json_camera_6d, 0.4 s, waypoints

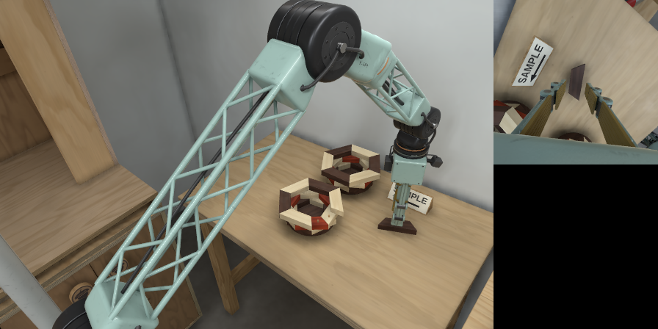R 478 150 1134, 11 80 60, -33 59 -73, 53. Base. Camera 927, -13 -79 -60
{"arm": {"position": [0.478, 0.150, 1.134], "rotation": [0.938, 0.116, -0.325, -0.328, 0.594, -0.734], "gripper": 0.053}, "base": [0.000, 0.000, 0.000]}

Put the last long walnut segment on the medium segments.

{"arm": {"position": [0.487, 0.184, 1.157], "rotation": [0.936, 0.105, -0.336, -0.329, 0.597, -0.731], "gripper": 0.053}, "base": [0.000, 0.000, 0.000]}
